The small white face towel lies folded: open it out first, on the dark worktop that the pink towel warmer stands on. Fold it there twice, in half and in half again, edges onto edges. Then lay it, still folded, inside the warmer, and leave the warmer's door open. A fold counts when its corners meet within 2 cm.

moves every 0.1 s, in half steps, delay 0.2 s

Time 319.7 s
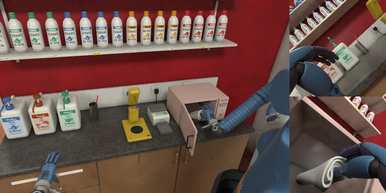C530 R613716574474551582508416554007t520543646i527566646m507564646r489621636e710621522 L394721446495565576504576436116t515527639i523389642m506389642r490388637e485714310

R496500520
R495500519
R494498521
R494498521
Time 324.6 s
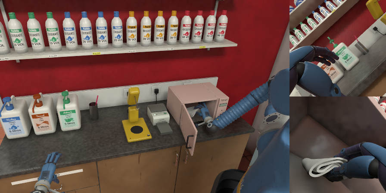C530 R612726593475554581505418556007t520543646i527566646m507564646r489621636e705626525 L394722446495565576504576436116t515527639i523389642m506389642r490388637e485714310

Ri498495499
R504498495
hold
R501496496
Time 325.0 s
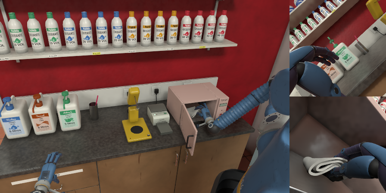C530 R613727592475555580504418557007t520543646i527566646m507564646r489621636e705626525 L394721446495565576504576436116t515527639i523389642m506389642r490388637e485714310

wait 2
Ri499503500m499503500
Ri499506501m499503499
Ri499506501m499504500
Ri499506501m499504501
Ri499506501m499505501
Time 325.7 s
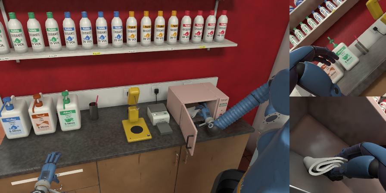C530 R613727592475555580504418557009t520546646i526571647m506568646r489621636e705626525 L394721446495565576504576436116t515527639i523389642m506389642r490388637e485714310

Ri499506500m500504500
Ri499506500m500504500
Ri499506500m500504500
Ri498506500m500505500
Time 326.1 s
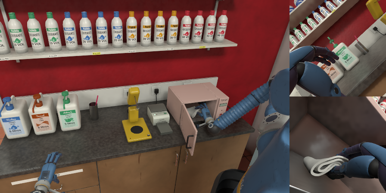C530 R613727592475555580504418557012t521548645i525578648m505573647r489621636e705626525 L394721446495565576504576436116t515527639i523389642m506389642r490388637e485714310

Ri498506500m500504500
Ri498506500m500504500
Ri499505500m500505500
Ri499504499
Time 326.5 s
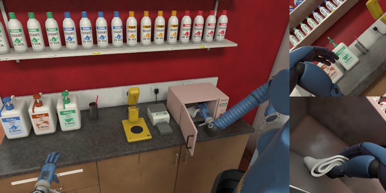C530 R613727592475555580504418557018t521549645i523587647m505579647r489621636e705626525 L394721446495565576504576436116t515527639i523389642m506389642r490388637e485714310

Ri500503499m500505500
Ri500504499m500505500
Ri500505499
R501496498499500497500i500505500m500504500
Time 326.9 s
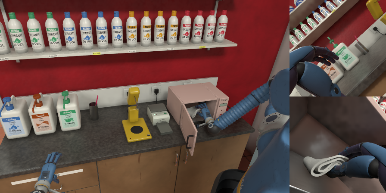C530 R613727592475555580504418557024t521550645i522592647m506585647r489621636e705626525 L394721446495565576504576436116t515527639i523389642m506389642r490388637e485714310

R501498496500500496500i500505499m500504500
R501500496498500495500i501505499m500504499
R501500496497500492500m500504499
R501500496497498490500i501504499m500504499
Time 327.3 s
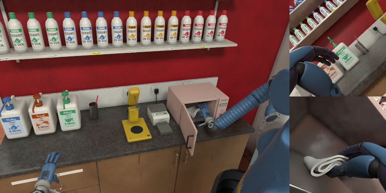C530 R613728592476556580503418558029t521550645i522598646m506590647r489621636e705625524 L394721446495565576504576436116t515527639i523389642m506389642r490388637e485714310

R502502494497498490500i500504499m500505500
R506500485498500493500i500504499m500505500
R509498476500500496500i500504499m500504500
R510496468i500504499m500504499
